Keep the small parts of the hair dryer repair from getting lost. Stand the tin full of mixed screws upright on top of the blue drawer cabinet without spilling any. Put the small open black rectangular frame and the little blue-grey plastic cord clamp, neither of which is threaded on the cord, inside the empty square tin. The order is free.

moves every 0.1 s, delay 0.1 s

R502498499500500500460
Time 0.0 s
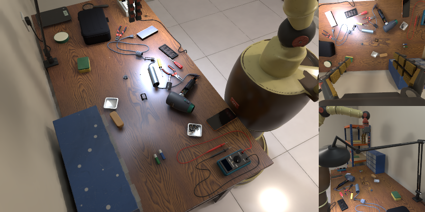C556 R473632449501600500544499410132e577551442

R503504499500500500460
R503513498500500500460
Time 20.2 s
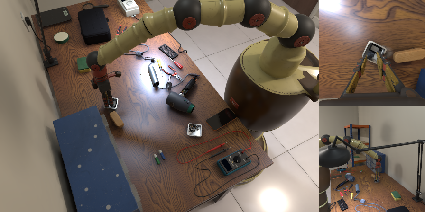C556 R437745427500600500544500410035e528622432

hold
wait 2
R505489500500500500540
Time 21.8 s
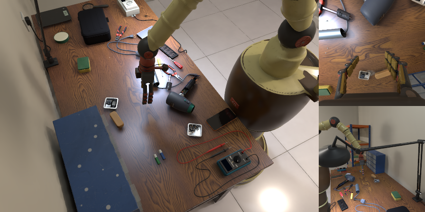C556 R493725422492600498517500402088e563572430

R560499487500511502500
R559498483499510502500
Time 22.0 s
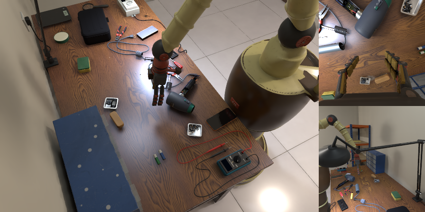C556 R506725419490599499509500400088e570568428

R558498479499510501500
R555499474500509501500
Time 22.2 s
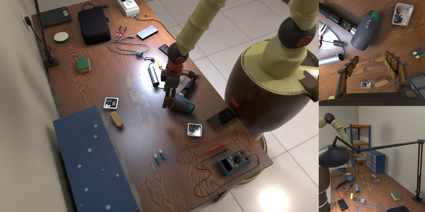C556 R519724415488599500501500400088e577564426

R552499469500508501500
R547500462499508501500
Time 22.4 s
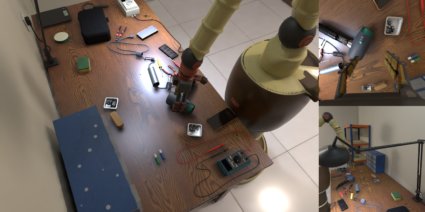C556 R530724408486599501495500400088e584562422

R543503458499506501500
R536511460499503500500
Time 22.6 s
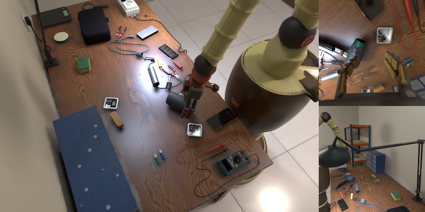C556 R539725399485599502490500400088e591563417

R529520465499501499500
R518528476
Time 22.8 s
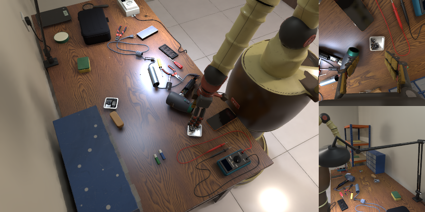C556 R545729391485599502489501401088e593566413

R509530487
R503523495
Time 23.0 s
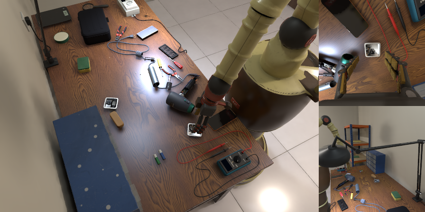C556 R547736388486599502489501401088e592572409

R500514499
R499507501
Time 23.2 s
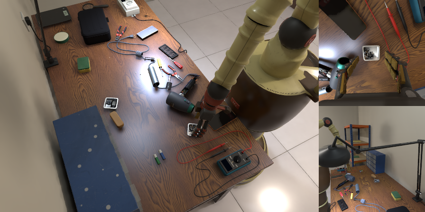C556 R547740388486599502489500401088e590574408

R500502501
hold
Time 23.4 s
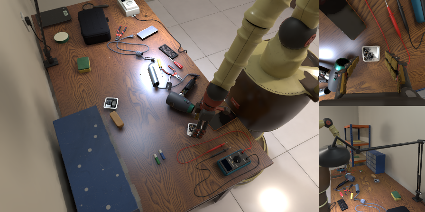C556 R547741388486599501489500401088e590575408

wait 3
R500499502
R499500503
